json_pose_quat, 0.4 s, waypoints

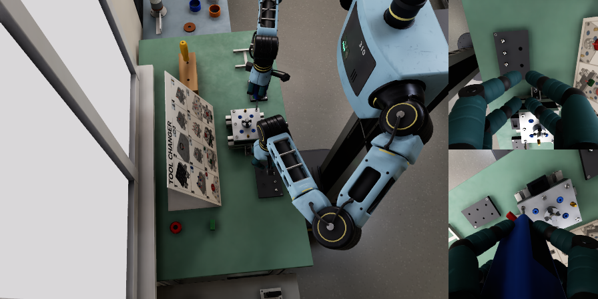R 332 -110 1060, 2 -1 -100, 44 90 0, 18, tips 20 -16 129, 19 18 130, -19 16 130, -19 -17 130. L 340 147 1034, 0 0 -100, 100 -7 0, 3, tips 19 10 131, 19 -10 131, -19 -9 131, -19 10 131. Base. Camera 482 577 2106, -1 -41 -91, -100 8 -2
{"right": {"position": [0.332, -0.110, 1.060], "rotation": [0.012, 0.224, 0.974, -0.004], "gripper": 0.018, "thumb": [0.020, -0.016, 0.129], "index": [0.019, 0.018, 0.130], "middle": [-0.019, 0.016, 0.130], "ring": [-0.019, -0.017, 0.130]}, "left": {"position": [0.340, 0.147, 1.034], "rotation": [0.001, -0.730, -0.683, -0.002], "gripper": 0.003, "thumb": [0.019, 0.010, 0.131], "index": [0.019, -0.010, 0.131], "middle": [-0.019, -0.009, 0.131], "ring": [-0.019, 0.010, 0.131]}, "base": [0.000, 0.000, 0.000]}

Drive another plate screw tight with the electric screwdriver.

{"right": {"position": [0.331, -0.111, 1.055], "rotation": [0.013, 0.227, 0.974, -0.004], "gripper": 0.004, "thumb": [0.018, 0.009, 0.116], "index": [0.019, -0.021, 0.105], "middle": [-0.019, -0.021, 0.105], "ring": [-0.017, 0.022, 0.104]}, "left": {"position": [0.340, 0.147, 1.033], "thumb": [0.019, 0.010, 0.130], "index": [0.019, -0.009, 0.131]}}
